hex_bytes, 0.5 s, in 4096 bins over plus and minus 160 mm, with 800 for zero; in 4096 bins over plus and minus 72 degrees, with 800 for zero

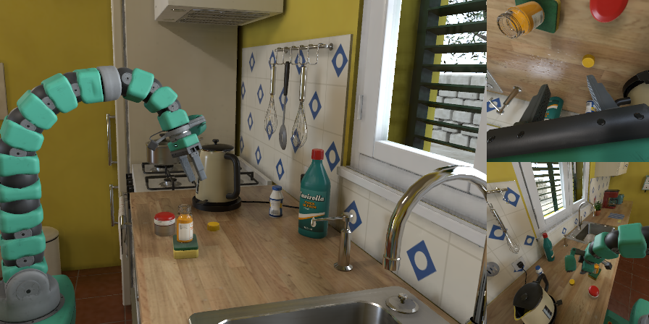R -129 315 1200, 38 92 -7, -54 28 79, 60. Camera 496, 1 22 98, 100 -3 0

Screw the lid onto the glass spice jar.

61B96CB886418D643173A
